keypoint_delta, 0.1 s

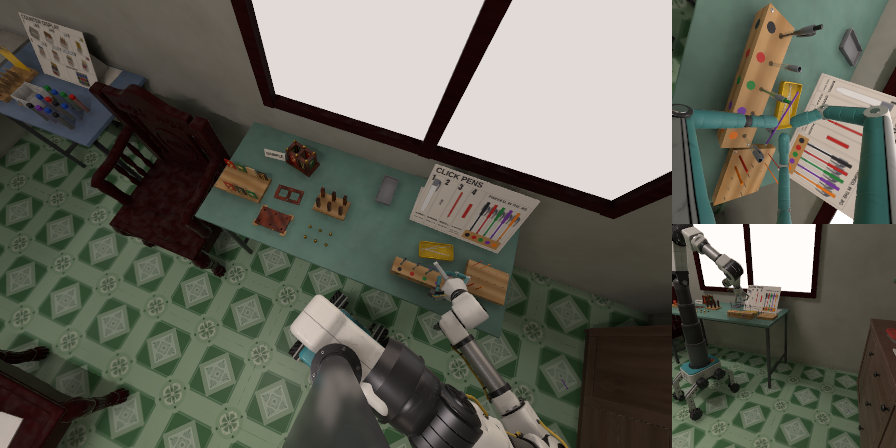R 402 1129 244, 3 80 60, 43 -55 72, 19, tips 0 -16 168, 14 8 168, -14 8 168. Base. Head 39 69. Camera 2039, 0 93 36, 100 0 0

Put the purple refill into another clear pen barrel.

R499508505499503497503498503t500500500i500500500m500500500 B500500500
